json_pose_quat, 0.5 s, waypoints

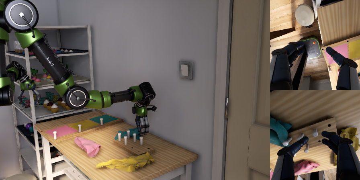R 613 -259 875, 0 0 -100, -26 -97 0, 36, tips 0 -27 145, 12 26 147, -12 26 146. L 241 400 961, 0 0 -100, 94 -35 0, 60, tips 0 39 145, 12 -38 146, -12 -37 146. Base. Camera -204 -1303 1383, 59 78 -21, 80 -60 -3
{"right": {"position": [0.613, -0.259, 0.875], "rotation": [0.002, -0.991, 0.131, -0.001], "gripper": 0.036, "thumb": [0.000, -0.027, 0.145], "index": [0.012, 0.026, 0.147], "middle": [-0.012, 0.026, 0.146]}, "left": {"position": [0.241, 0.400, 0.961], "rotation": [0.001, -0.822, -0.570, -0.001], "gripper": 0.060, "thumb": [0.000, 0.039, 0.145], "index": [0.012, -0.038, 0.146], "middle": [-0.012, -0.037, 0.146]}, "base": [0.000, 0.000, 0.000]}

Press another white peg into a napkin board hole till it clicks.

{"right": {"position": [0.610, -0.257, 0.856]}, "left": {"position": [0.242, 0.401, 0.961], "rotation": [0.001, -0.822, -0.569, 0.000], "index": [0.012, -0.038, 0.147]}}
